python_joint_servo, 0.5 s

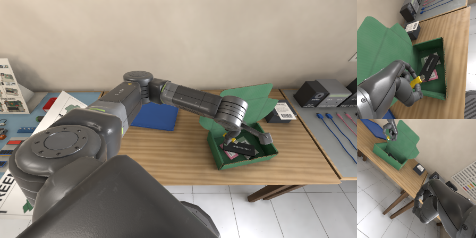R joints 68 92 -78 94 135 -51 -68, 402 -442 981, 13 16 -98, 63 75 21, 0, tips 16 41 106, 19 50 107, 7 45 63, -10 43 56, -22 41 51. L joints 68 36 -80 120 45 -89 74, 406 78 923, -15 2 -99, -98 11 15, 7, tips 18 -31 106, 18 -61 108, 6 -45 63, -10 -42 56, -22 -42 51. Torso joints 328. Base. Head 39 50. Camera 59 46 1414, 48 40 -78, 63 -78 -1
right.servo_j([1.184, 1.607, -1.359, 1.647, 2.364, -0.896, -1.193])
right.gripper.move(0.000)
right.move_thumb(0.016, 0.041, 0.106)
right.move_index(0.019, 0.050, 0.107)
right.move_middle(0.007, 0.045, 0.063)
right.move_ring(-0.010, 0.043, 0.056)
right.move_little(-0.022, 0.041, 0.051)
left.servo_j([1.190, 0.620, -1.389, 2.102, 0.779, -1.557, 1.300])
left.gripper.move(0.007)
left.move_thumb(0.018, -0.031, 0.106)
left.move_index(0.018, -0.061, 0.108)
left.move_middle(0.006, -0.045, 0.063)
left.move_ring(-0.010, -0.042, 0.056)
left.move_little(-0.022, -0.042, 0.051)
torso.move(0.328)
base.move(0.000, 0.000, 0.000)
head.move(0.684, 0.881)

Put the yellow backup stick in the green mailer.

right.servo_j([1.186, 1.609, -1.357, 1.650, 2.362, -0.897, -1.189])
right.move_thumb(0.020, 0.058, 0.094)
right.move_index(0.023, 0.034, 0.096)
right.move_middle(0.007, 0.045, 0.062)
left.servo_j([1.121, 0.419, -1.466, 1.796, 0.504, -1.465, 1.424])
left.gripper.move(0.000)
left.move_thumb(0.018, -0.033, 0.104)
left.move_index(0.019, -0.055, 0.106)
left.move_middle(0.006, -0.044, 0.063)
left.move_ring(-0.011, -0.042, 0.056)
